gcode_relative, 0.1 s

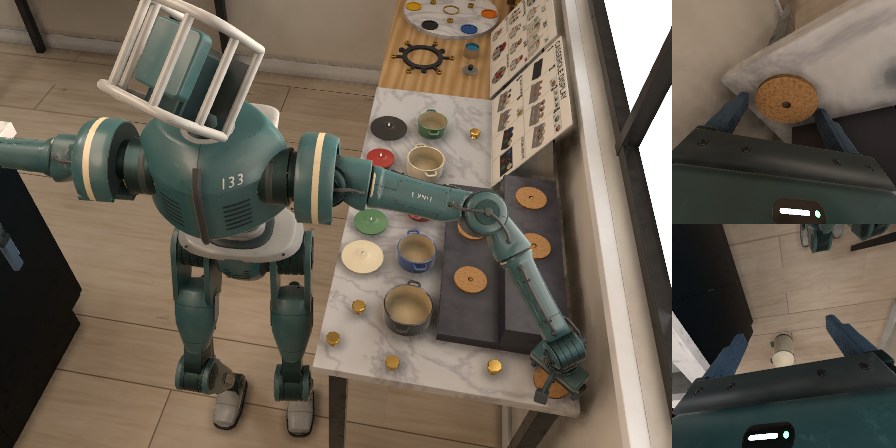R 275 -381 350, 0 0 -100, 0 100 0, 110. L 226 754 15, -22 22 -95, -70 -72 0, 94. Base. Camera 877 322 1216, -66 -6 -75, -10 100 1

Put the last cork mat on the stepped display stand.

T2 G91 G1 X0.0 Y0.0 Z0.0 A0.0 B0.0 C0.0 S90.9
